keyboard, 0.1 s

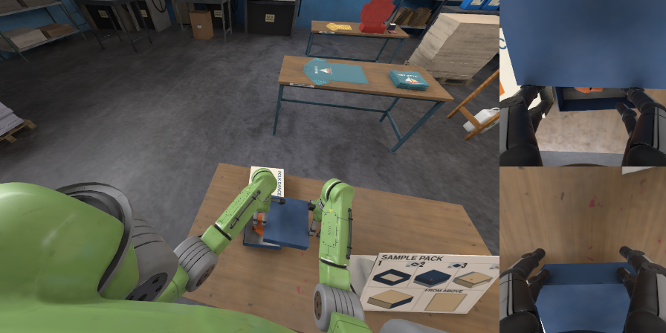R 282 731 263, -1 100 0, -19 0 -98, 112, tips 18 -64 147, 18 64 147, -18 64 146, -18 -64 146. L 54 733 307, 3 100 0, -19 0 -98, 112, tips 19 64 146, 18 -64 147, -18 -63 147, -18 64 147. Base. Camera 852, 0 79 61, 100 0 0

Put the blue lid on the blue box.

R> a3 x1 L> a3
